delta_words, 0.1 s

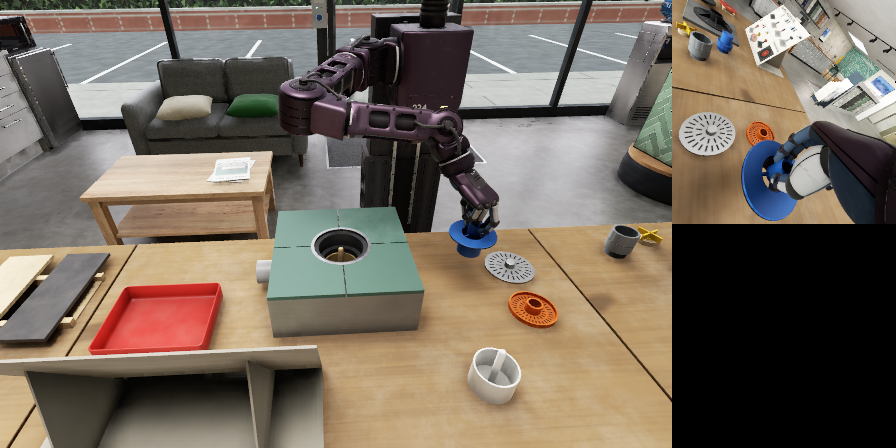R 272 418 595, 0 100 0, 72 0 -70, 13, tips 12 29 104, 20 52 104, 6 58 105, -9 36 47, -18 35 42. Base. Camera 567, -1 57 82, 100 1 0

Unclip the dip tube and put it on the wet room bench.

R down 26 tipaway 0 close 13t502517493i499494498m499490496r500500500l500500500 B500500500
